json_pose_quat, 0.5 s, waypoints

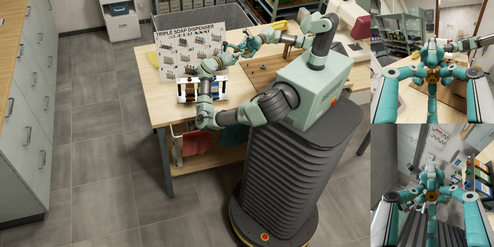R 488 -138 257, 4 100 5, -2 5 -100, 44, tips 0 -30 146, 26 15 146, -26 15 146. L 488 -133 258, -4 -100 -5, -85 1 52, 23, tips 0 20 132, 17 -9 132, -17 -10 133. Base. Camera -363 997 1231, 51 -44 -74, -68 -73 -4
{"right": {"position": [0.488, -0.138, 0.257], "rotation": [0.725, -0.688, 0.024, -0.007], "gripper": 0.044, "thumb": [0.000, -0.030, 0.146], "index": [0.026, 0.015, 0.146], "middle": [-0.026, 0.015, 0.146]}, "left": {"position": [0.488, -0.133, 0.258], "rotation": [0.608, 0.624, -0.369, 0.323], "gripper": 0.023, "thumb": [0.000, 0.020, 0.132], "index": [0.017, -0.009, 0.132], "middle": [-0.017, -0.010, 0.133]}, "base": [0.000, 0.000, 0.000]}

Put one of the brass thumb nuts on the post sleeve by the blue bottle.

{"right": {"position": [0.488, -0.134, 0.257], "gripper": 0.023, "thumb": [0.000, -0.019, 0.146], "index": [0.016, 0.009, 0.146], "middle": [-0.016, 0.009, 0.146]}, "left": {"gripper": 0.008, "thumb": [0.000, 0.018, 0.131], "index": [0.014, -0.007, 0.131], "middle": [-0.015, -0.008, 0.131]}}
